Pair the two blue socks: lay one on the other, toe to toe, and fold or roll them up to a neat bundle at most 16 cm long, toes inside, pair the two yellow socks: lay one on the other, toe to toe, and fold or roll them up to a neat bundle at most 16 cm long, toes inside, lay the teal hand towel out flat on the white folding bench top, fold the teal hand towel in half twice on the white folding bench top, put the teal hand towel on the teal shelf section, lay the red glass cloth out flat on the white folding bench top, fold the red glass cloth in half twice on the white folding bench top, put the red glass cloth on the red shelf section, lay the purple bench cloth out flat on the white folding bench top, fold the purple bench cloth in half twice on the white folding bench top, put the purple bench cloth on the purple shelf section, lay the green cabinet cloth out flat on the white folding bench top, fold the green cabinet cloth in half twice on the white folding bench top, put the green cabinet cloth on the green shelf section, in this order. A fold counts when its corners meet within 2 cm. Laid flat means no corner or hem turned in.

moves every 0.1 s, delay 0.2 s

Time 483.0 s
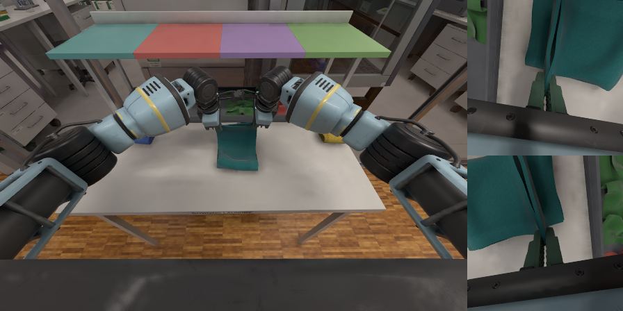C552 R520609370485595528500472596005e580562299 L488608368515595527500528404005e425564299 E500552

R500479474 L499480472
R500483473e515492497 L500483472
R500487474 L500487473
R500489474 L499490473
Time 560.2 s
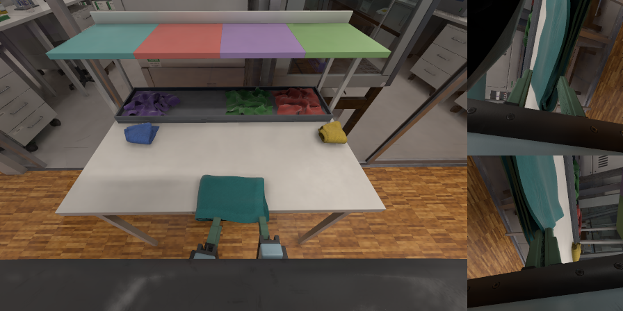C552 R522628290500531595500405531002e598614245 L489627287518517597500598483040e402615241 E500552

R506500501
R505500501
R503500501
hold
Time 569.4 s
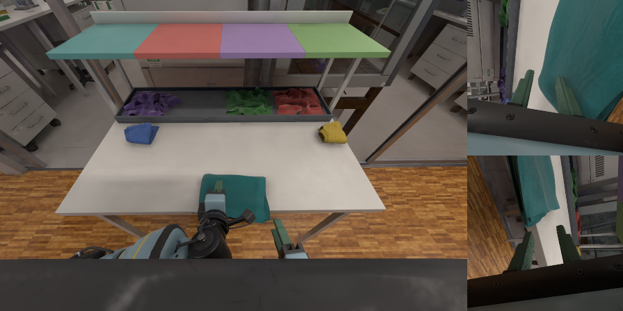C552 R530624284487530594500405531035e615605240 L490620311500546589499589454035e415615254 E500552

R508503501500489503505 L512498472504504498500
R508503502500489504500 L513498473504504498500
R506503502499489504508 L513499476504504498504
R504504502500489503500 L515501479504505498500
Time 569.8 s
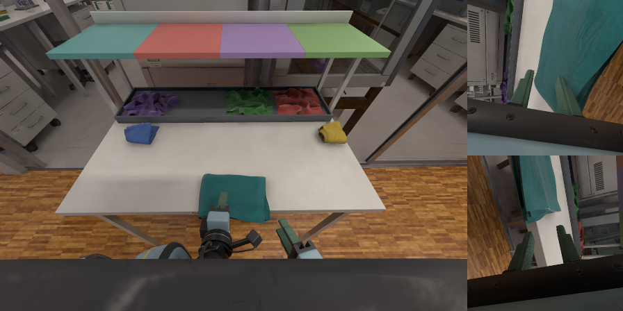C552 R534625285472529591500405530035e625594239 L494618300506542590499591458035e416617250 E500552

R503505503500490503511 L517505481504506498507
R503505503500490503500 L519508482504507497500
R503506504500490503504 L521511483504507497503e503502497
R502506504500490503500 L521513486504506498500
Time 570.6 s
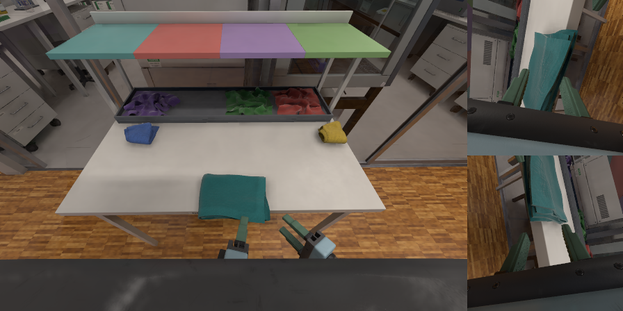C552 R537629288444525579500405531050e636579238 L509624284523531592499595468049e421621244 E500552

R499507504500495501500 L514517504500501500503
R500505503 L511514503
R500504502500498500500 L508510502
L504505501
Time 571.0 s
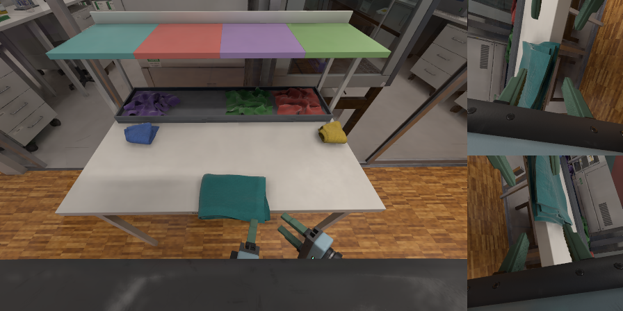C552 R536632289437524574500405531053e636578239 L516631285524530592499595469055e426622243 E500552

R500500500500500500504
hold
R500500500
hold
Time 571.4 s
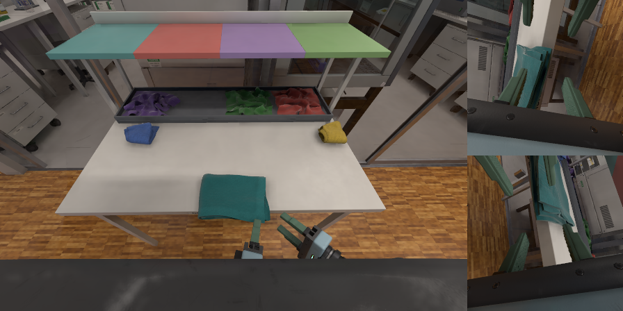C552 R536633290436524573500405530053e636578239 L518634286524531592499595469055e428622243 E500552

R500500500500500500504
hold
hold
hold
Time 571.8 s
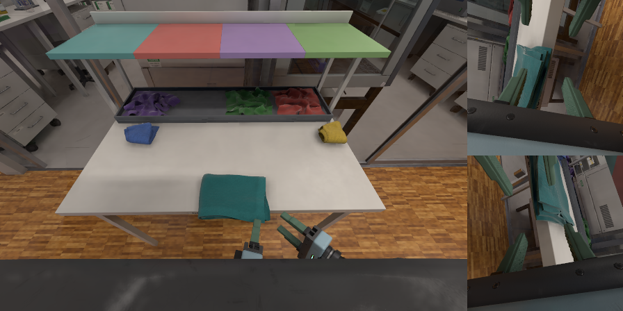C552 R536633290436524573500405530057e636578239 L518634286524531592499595469055e428622243 E500552

L500499502e501499505
R500501500500500500503 L500498505
L501497508500499499500
R500500500500500500495 L501496509
L501495508
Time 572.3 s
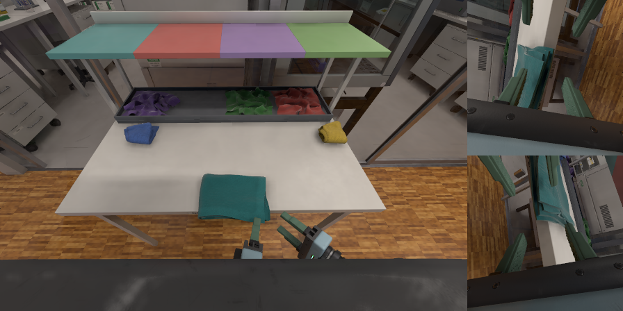C552 R536633290436524573500405530060e636578239 L518633287524531592499595469055e428621244 E500552

L501495507500500500496
L501495505
L500494503500500500492
L500494502
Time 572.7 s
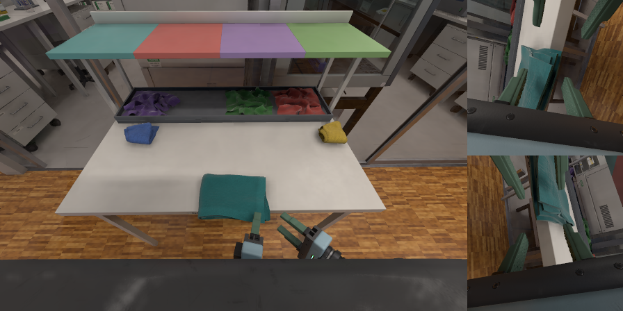C552 R536633290436524573500405531055e636578239 L519631290523530592500595469051e428621246 E500552

L500495501500500500493
L500495500
L500495500500500500493
L500496499
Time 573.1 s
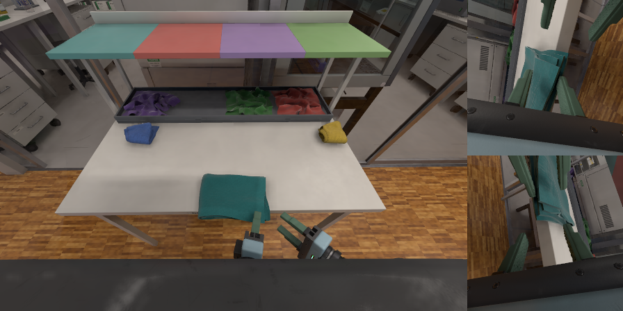C552 R536633290436524573500405531055e636578239 L519629291523531592500595469039e429621247 E500552

L500496499501500500494
L501496499
L501496500500500500494
L500496500
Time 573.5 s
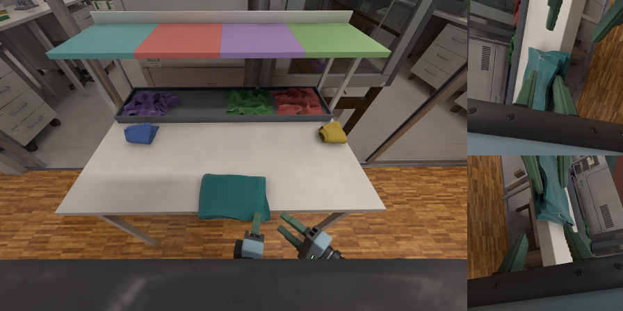C552 R536633290436524573500405531055e636578239 L519627291523530593500595469026e429621247 E500552

hold
L500499500
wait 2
L500499500
L500498499
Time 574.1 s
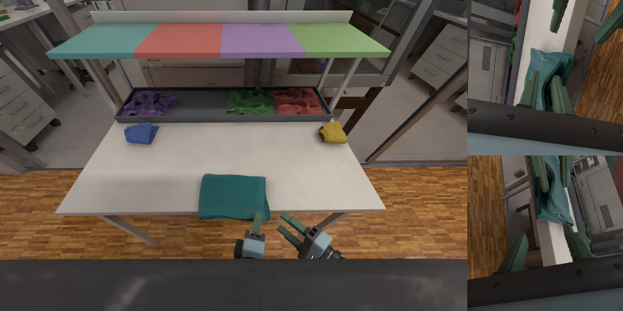C552 R536633290436524573500405531055e636578239 L519626291523530592500595469020e429621247 E500552

L500497498
L500498498
L500498498
hold
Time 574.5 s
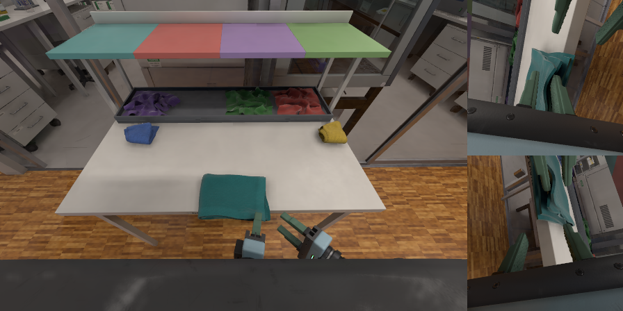C552 R536633290436524573500405531055e636578239 L519625290523530592500595469020e429621247 E500552

L500499499
hold
hold
hold
L500501500500501500495
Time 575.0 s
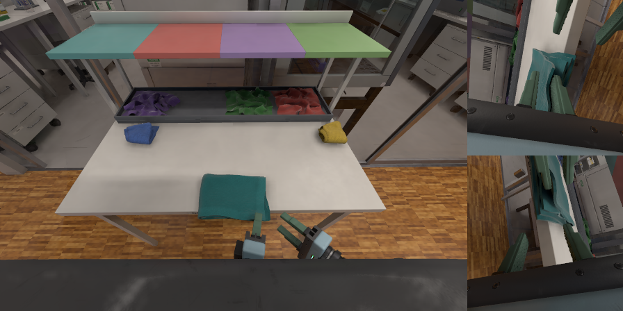C552 R536633290436524573500405531055e636578239 L519624290523530592500595469020e430621247 E500552

L500501500500501500490
L500502500
L501503500
L500503499
L500503499500500501490
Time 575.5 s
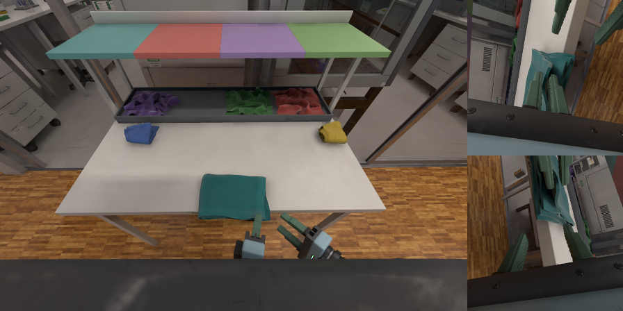C552 R536633290436524573500405531055e636578239 L519625290524530592500595469010e429621247 E500552

Le500499503
L500501500
L500501500
L500501500
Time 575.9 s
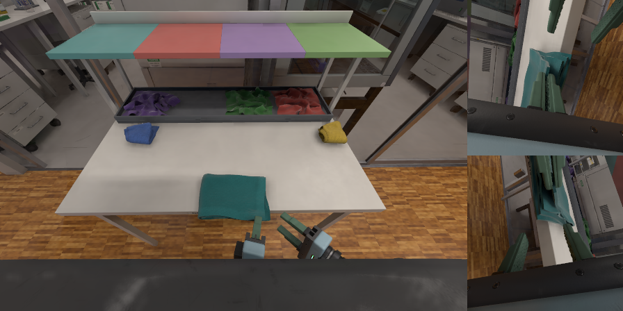C552 R536633290436524573500405531055e636578239 L519626289524530592499595469003e429621247 E500552

hold
hold
L501500501
L502500502
L504500503
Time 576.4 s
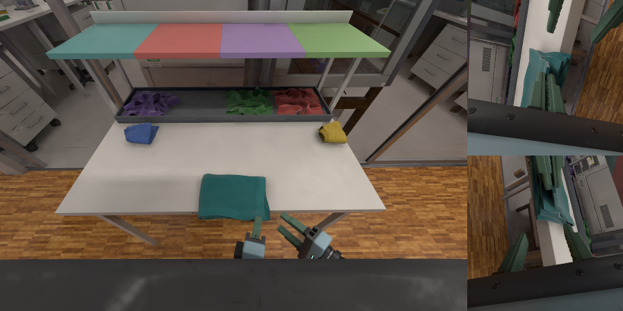C552 R536633290436524573500405531055e636578239 L519626289524530592499595469003e429621247 E500552

L505500504
L505500505
L506500505
L506500505
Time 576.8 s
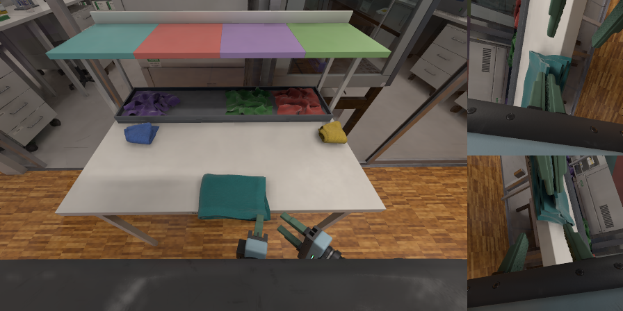C552 R536633290436524573500405531055e636578239 L521626291524530592499595469003e431621248 E500552

L506500505
L505501504
L503501502
hold
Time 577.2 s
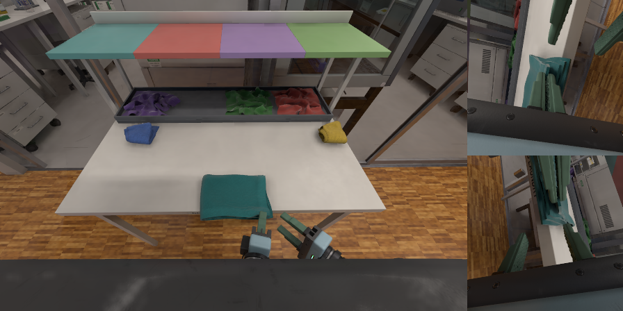C552 R536633290436524573500405531055e636578239 L523626293524530592499595469003e433621248 E500552

hold
R499499502500501500505
R498497505500501500510
R496496508500502500500
R495495511500503499505e496502509
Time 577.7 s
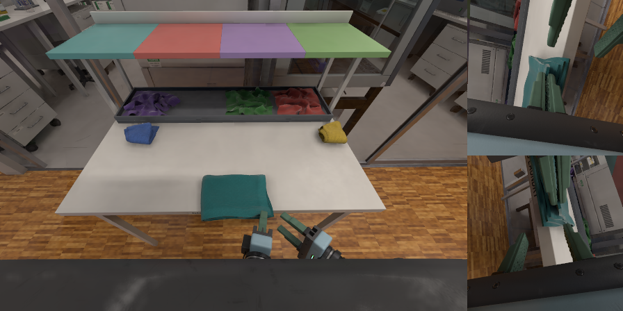C552 R536633290436524573500405531060e636578239 L524626293524530592499595469003e434621249 E500552

R494494511500503499500
R495495510499502500497
R495497509
R494498508500500500500
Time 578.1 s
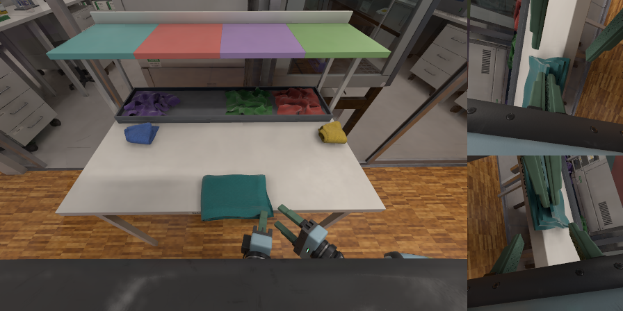C552 R534631294439524576500405531070e634580242 L524626293524530592499595469003e434621249 E500552

R495498506
R496498504500500500491
R498497502
R499497500500500500494
